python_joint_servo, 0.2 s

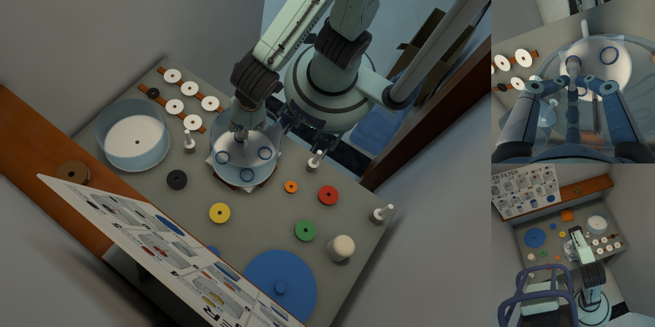R joints 6 -3 120 -9 58 -47, 315 -70 132, -13 -14 -98, 68 71 -19, 10, tips 0 -14 147, 11 6 146, -11 6 146. Torso joints 155. Base. Camera 713 192 916, -36 -22 -91, -62 79 6
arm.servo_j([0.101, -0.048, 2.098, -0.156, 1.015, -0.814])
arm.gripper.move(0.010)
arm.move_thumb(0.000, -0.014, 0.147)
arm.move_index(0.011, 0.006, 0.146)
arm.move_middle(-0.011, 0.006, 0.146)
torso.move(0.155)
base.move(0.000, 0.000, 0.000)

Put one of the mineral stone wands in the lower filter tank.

arm.servo_j([0.101, -0.047, 2.099, -0.156, 1.014, -0.814])
arm.gripper.move(0.017)
arm.move_thumb(0.000, -0.018, 0.147)
arm.move_index(0.015, 0.008, 0.146)
arm.move_middle(-0.015, 0.008, 0.146)
